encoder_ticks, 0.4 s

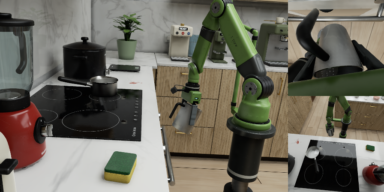R joints 55 33 131 13 21 87, 192 -231 854, 7 8 -99, 26 -96 -6, 91. Camera 411 912 1311, -1 -95 -30, -100 0 5
2673,2428,3533,2200,2291,3039,91

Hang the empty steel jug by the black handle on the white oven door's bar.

2695,2503,3574,2606,2190,2761,78
